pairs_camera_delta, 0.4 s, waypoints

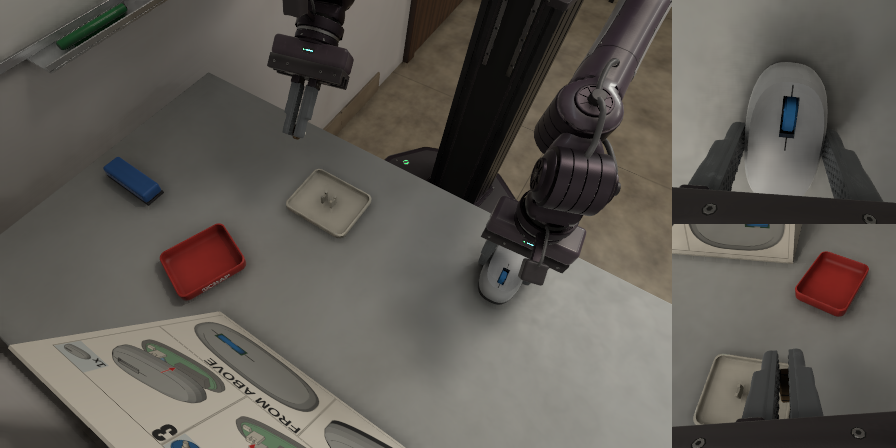R -61 -143 623, -26 95 17, -94 -29 20, 7. L 258 63 631, 1 53 85, -86 -42 27, 57. Camera 595, -1 -53 -85

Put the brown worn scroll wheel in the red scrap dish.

R: position x=+0 y=+0 z=+0 rotation rx=-0.8 ry=-0.3 rz=-0.3 grip=-7 | L: position x=+0 y=+0 z=+1 grip=+51
